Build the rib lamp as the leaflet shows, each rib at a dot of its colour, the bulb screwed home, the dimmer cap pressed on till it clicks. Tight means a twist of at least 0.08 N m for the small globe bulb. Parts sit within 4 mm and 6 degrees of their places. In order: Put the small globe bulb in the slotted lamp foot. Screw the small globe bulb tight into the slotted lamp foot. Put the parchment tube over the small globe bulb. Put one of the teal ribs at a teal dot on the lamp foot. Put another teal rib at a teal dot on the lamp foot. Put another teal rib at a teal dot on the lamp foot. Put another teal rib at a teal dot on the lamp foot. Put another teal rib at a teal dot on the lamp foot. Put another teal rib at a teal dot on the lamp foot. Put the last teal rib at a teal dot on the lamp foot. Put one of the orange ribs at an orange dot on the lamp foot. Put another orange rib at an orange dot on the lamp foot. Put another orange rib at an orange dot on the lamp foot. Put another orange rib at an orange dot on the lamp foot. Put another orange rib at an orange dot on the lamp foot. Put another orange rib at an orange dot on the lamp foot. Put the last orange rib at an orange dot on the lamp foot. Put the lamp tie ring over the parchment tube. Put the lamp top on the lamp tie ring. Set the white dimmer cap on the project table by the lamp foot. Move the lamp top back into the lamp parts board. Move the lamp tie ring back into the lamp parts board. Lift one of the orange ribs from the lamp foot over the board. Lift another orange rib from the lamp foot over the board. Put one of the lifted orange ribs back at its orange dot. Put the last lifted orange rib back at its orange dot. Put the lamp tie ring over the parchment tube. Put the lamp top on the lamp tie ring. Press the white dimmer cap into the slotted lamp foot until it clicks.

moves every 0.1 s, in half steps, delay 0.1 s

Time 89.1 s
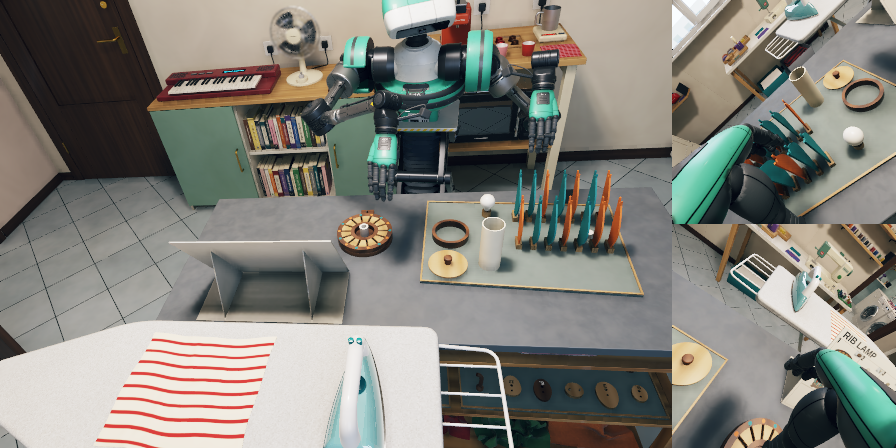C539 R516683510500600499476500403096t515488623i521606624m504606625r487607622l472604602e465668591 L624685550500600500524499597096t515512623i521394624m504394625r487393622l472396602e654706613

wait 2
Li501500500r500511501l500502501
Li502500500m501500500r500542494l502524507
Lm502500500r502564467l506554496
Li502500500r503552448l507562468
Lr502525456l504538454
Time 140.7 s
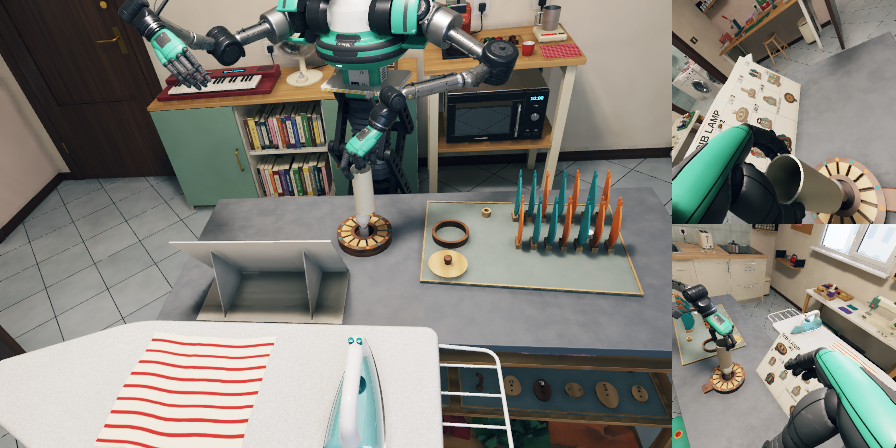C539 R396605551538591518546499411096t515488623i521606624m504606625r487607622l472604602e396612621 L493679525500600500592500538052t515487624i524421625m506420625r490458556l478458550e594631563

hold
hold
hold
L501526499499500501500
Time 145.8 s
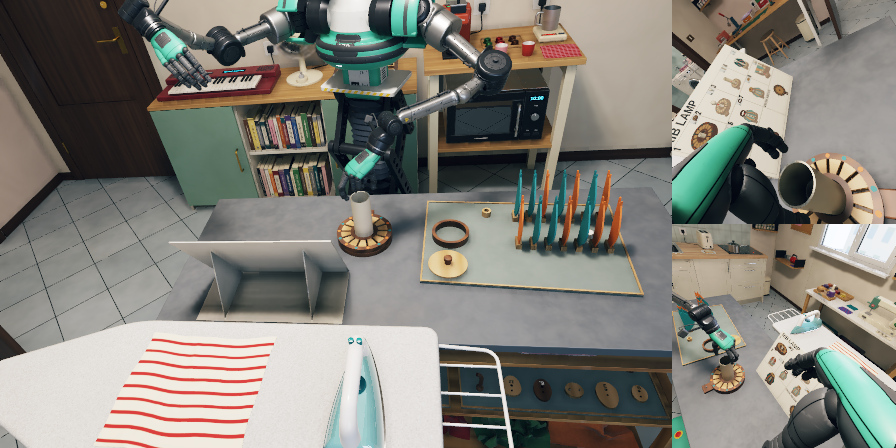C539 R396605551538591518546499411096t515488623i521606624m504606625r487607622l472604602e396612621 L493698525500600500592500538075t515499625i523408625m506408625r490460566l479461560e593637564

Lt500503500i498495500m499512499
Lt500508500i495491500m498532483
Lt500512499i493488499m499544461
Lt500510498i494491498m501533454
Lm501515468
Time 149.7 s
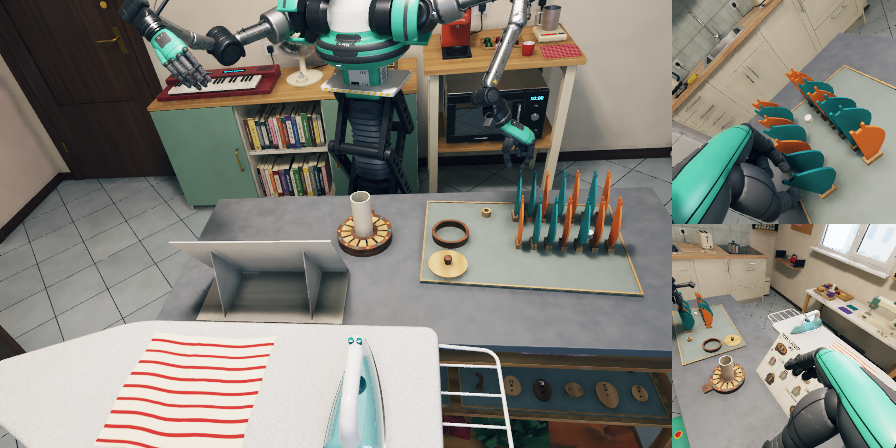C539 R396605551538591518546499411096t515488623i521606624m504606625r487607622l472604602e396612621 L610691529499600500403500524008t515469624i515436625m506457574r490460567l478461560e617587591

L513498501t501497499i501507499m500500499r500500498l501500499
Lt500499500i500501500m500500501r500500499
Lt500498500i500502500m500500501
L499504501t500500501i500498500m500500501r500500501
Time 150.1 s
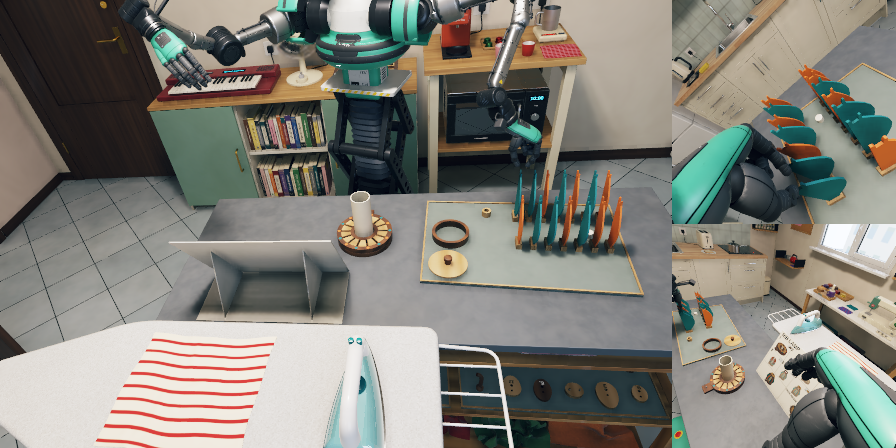C539 R396605551538591518546499411096t515488623i521606624m504606625r487607622l472604602e396612621 L612691529500600500402500520005t515469624i516440625m506457574r490460565l479461559e617587591

L500522500t500499500i500499500
L500542500501502499500
L500554500
L500552500
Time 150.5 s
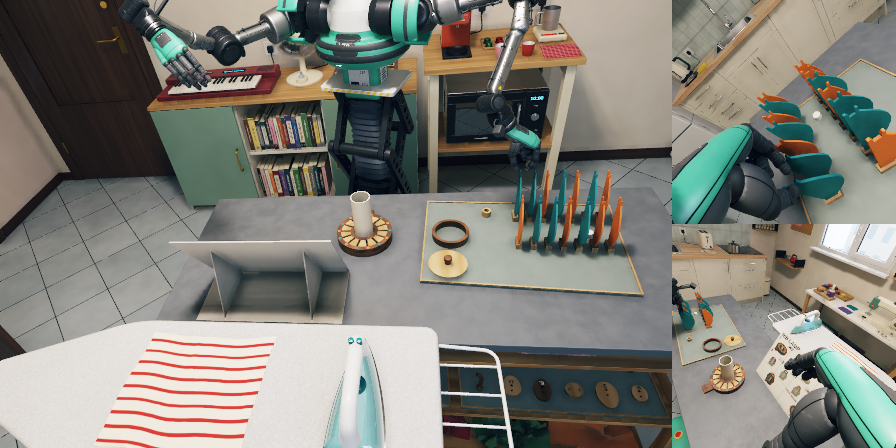C539 R396605551538591518546499411096t515488623i521606624m504606625r487607622l472604602e396612621 L612698529500600501402500521005t515468624i516439625m506457575r490460566l479461559e617592588

L500532500
L500512503
hold
Lt500498500i500502500
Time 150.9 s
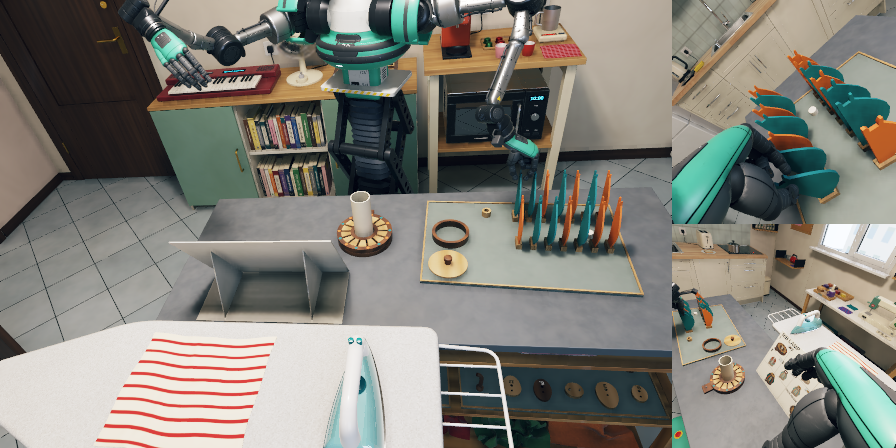C539 R396605551538591518546499411096t515488623i521606624m504606625r487607622l472604602e396612621 L612703529500600501402500521005t515468624i516439625m506457575r490460566l479461559e617595587

Lt500496500i500504500
hold
Lt499496500i500504500
Lt499496500i500504500
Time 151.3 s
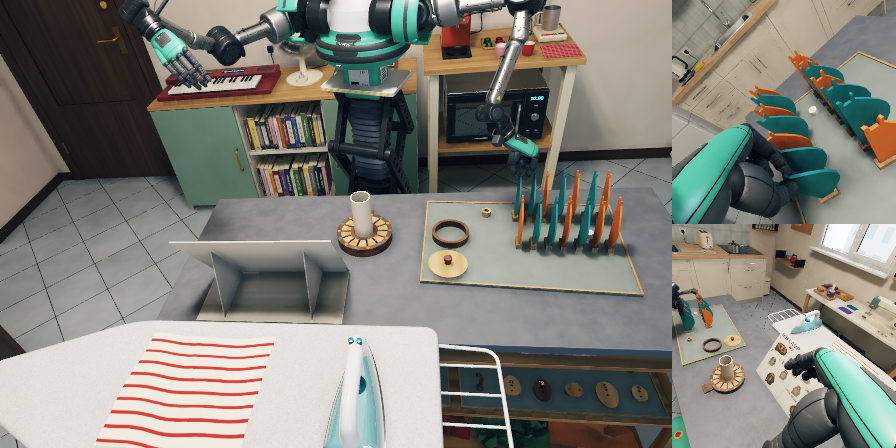C539 R396605551538591518546499411096t515488623i521606624m504606625r487607622l472604602e396612621 L612703529501600501402500521000t515464624i516443625m506457575r490460566l479461559e617595587

Lt500496500i501504500
Lt500496500i500505500
Lt501498499i501503499m500500499
Lt501495498i501506497m500500497r500500497l500500498
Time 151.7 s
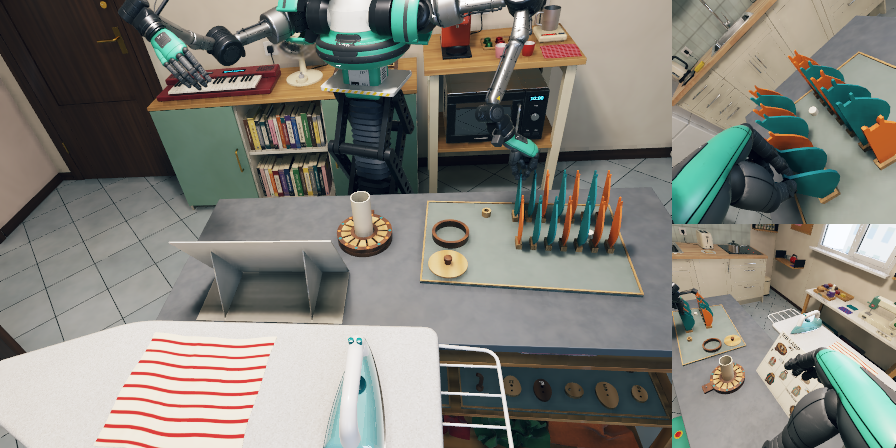C539 R396605551538591518546499411096t515488623i521606624m504606625r487607622l472604602e396612621 L612702529501600501402500521000t515461625i516445626m506457574r490460566l479461559e617595587

hold
Lt500491498i501507498m500500497r500500497l500500497
Lm500500497r500500497
Li501508498m500500497r500500497l500500498
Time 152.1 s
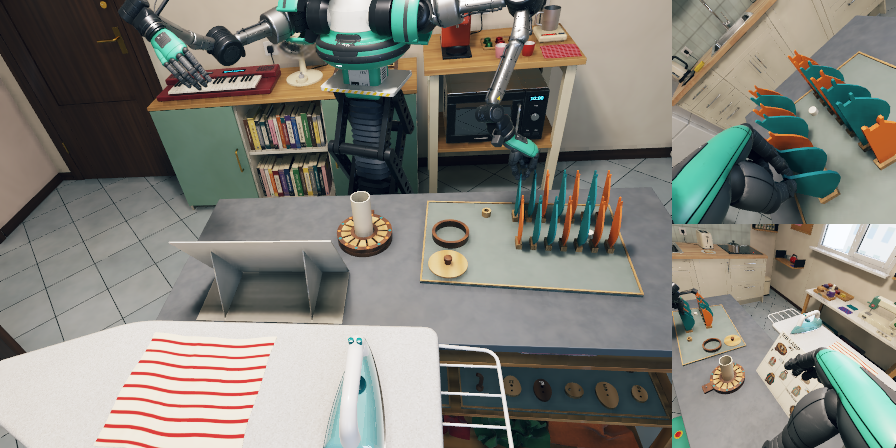C539 R396605551538591518546499411096t515488623i521606624m504606625r487607622l472604602e396612621 L612703529501600501402500521000t515461624i516446626m506456571r490460563l479461556e617595587

L500496500
L501476499t501493498m500500497r500499498l500499498
L501450499
L501422499
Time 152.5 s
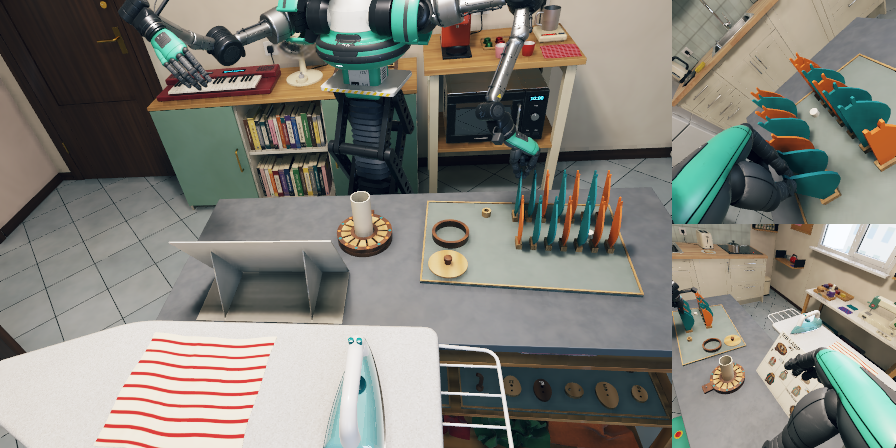C539 R396605551538591518546499411096t515488623i521606624m504606625r487607622l472604602e396612621 L612698529501600501402500521000t515461625i516446626m506456567r490459560l479460554e617591588

L500402500
L500390500
L500388500
L500386500501502501500
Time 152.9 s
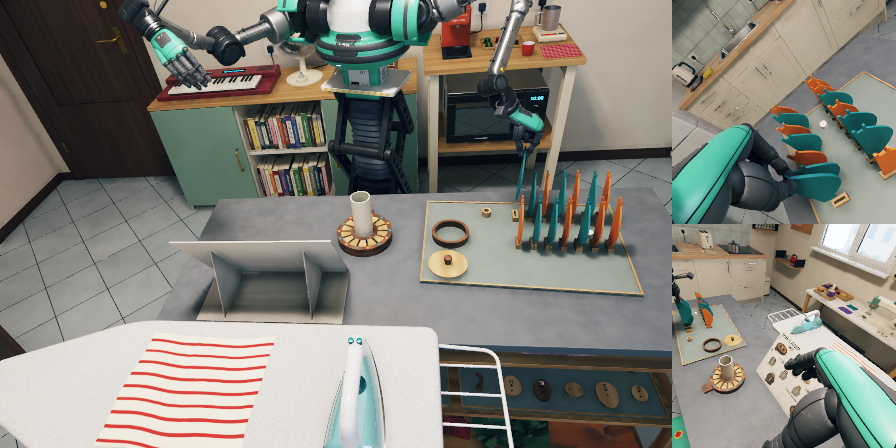C539 R396605551538591518546499411096t515488623i521606624m504606625r487607622l472604602e396612621 L612676529501600500402501521000t515461625i516447626m506456567r490459560l479460554e616579597

L496390499501508501500
L486408500500528500500
L473432502500550500500
L463460504500562500500
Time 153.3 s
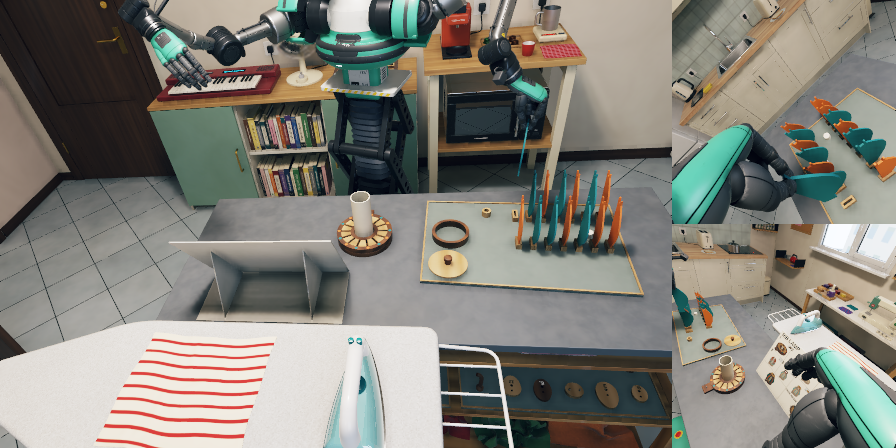C539 R396605551538591518546499411096t515488623i521606624m504606625r487607622l472604602e396612621 L610659529501600500406501534000t515461625i516447626m506456567r490459560l479460554e614571606

L463480504499564501500
L462490502499566501500e499496554
L462492502499566501500e510516556
L462492502499566501500e513524553
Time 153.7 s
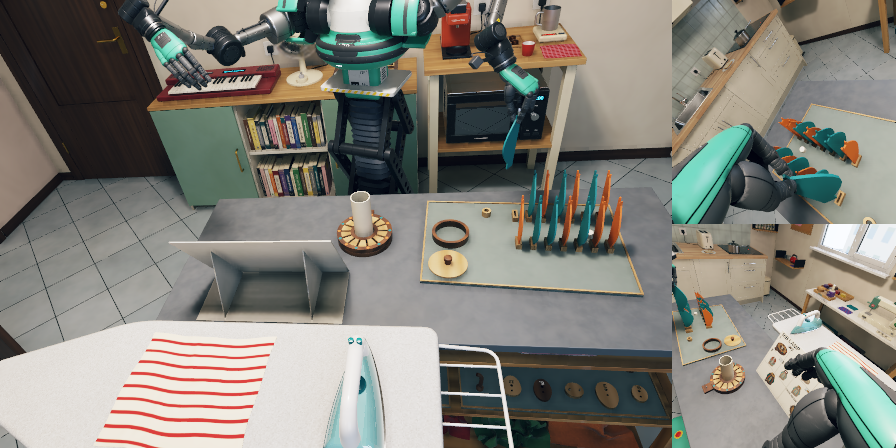C539 R396605551538591518546499411096t515488623i521606624m504606625r487607622l472604602e396612621 L602654529501600500431501572000t515461625i516447626m506456567r490459560l479460554e612567618

L462490502499566501500e514530549
L460490504499568501500e508524541
L458490504499566501500e509528534
L456492503500566500500e511532524
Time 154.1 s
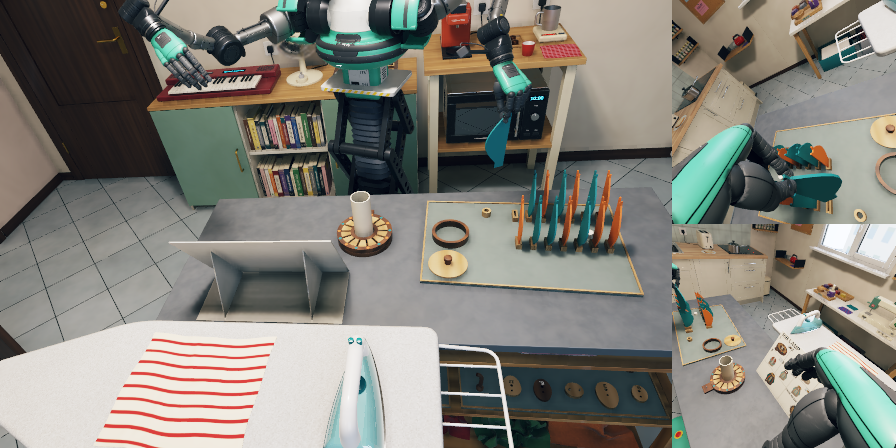C539 R396605551538591518546499411096t515488623i521606624m504606625r487607622l472604602e396611621 L593652530501600499477501597000t515461625i516447626m506456567r490459560l479460554e615574629

L453494503500566500500e512530514
L451494503499566501500e511528505
L449492501499568501500e517534500
L448496503499568501500e519546485
